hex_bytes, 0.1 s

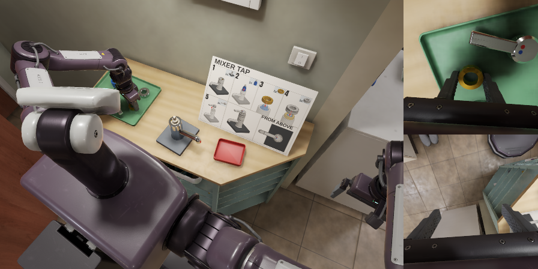R 397 726 180, 0 100 0, -84 0 55, 110. L -340 1025 725, 0 100 -1, -70 1 71, 43. Base. Camera 1052, -2 88 48, 100 2 0

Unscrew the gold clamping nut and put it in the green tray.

8008008008008008000008008058227F87FC80273D800800800
